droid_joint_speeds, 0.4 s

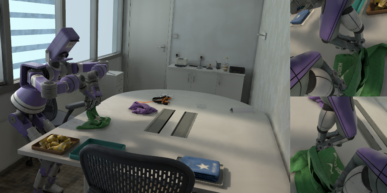R joints 118 43 -85 132 67 -76 52, 412 -44 140, -14 -11 -98, 77 61 -17, 0, tips 13 39 125, 17 53 126, 3 50 125, -12 47 121. L joints 128 47 -98 133 69 -67 53, 411 61 139, -13 11 -99, -77 61 17, 0, tips 14 -50 124, 26 -49 125, 4 -53 125, -13 -47 122. Torso joints 331. Base. Camera 1371 -1860 782, -27 93 -26, 95 30 6

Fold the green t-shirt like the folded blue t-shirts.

[0.15, -0.09, 0.14, -0.41, 0.29, -0.06, -0.24, 1.00, 0.000, 0.000, 0.000, 0.000, 0.000, 0.000, 0.000, 0.000, 0.000, 0.000, 0.000, 0.000, 0.17, -0.10, 0.10, -0.42, 0.36, -0.03, -0.27, 1.00, 0.000, 0.000, 0.000, 0.000, 0.000, 0.000, 0.000, 0.000, 0.000, 0.000, 0.000, 0.000, 0.001, 0.000, 0.000, 0.000]
